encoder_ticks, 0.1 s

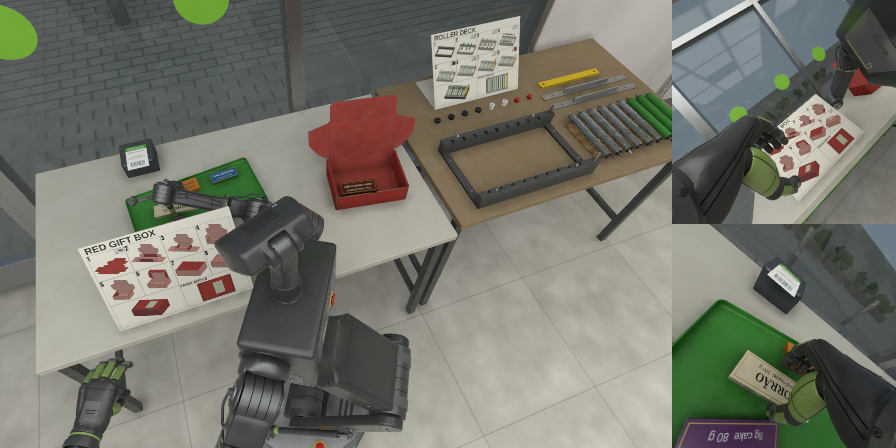R joints 39 31 -18 78 1 -94 66, 571 -430 33, 1 -2 -100, 45 -89 2, 62, tips 15 8 124, 21 85 126, 4 85 126, -13 86 122, -27 88 110. L joints 21 52 10 114 126 -82 -43, 358 218 282, 8 -61 -79, -11 78 -62, 51, tips 15 -14 124, 21 -79 125, 4 -80 125, -12 -80 122, -28 -82 109. Torso joints 377. Base. Camera -135 397 1319, 8 -55 -83, -99 -17 2
2486,2396,1839,2934,2058,973,2794,62,15,8,124,21,85,126,4,85,126,-13,86,122,-27,88,110,2282,2644,2162,3350,3477,1117,1563,51,15,-14,124,21,-79,125,4,-80,125,-12,-80,122,-28,-82,109,377,0,0,2048

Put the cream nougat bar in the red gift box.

2479,2391,1838,2923,2053,989,2801,51,15,14,124,21,80,126,4,80,126,-13,81,122,-27,79,110,2282,2644,2162,3350,3477,1117,1563,51,15,-14,124,21,-79,125,4,-80,125,-12,-80,122,-28,-82,109,377,0,0,2048
